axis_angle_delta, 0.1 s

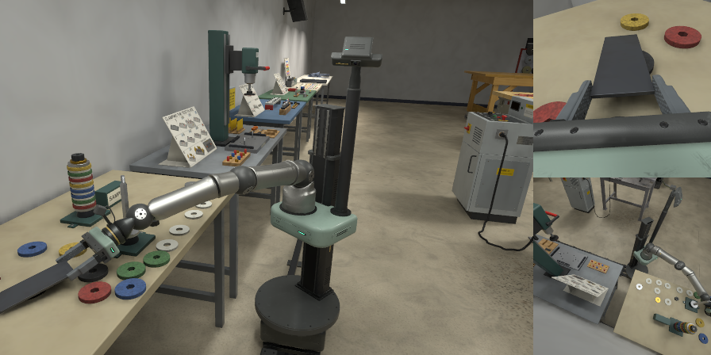R 978 25 43, 93 1 -37, 2 -100 2, 76. Base. Camera 1186 977 601, -66 -68 -33, -73 69 3

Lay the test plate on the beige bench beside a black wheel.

position: -0.2 -0.1 -1.0; rotation: 0.38 0.93 0.00 2.5; gripper: 6.5
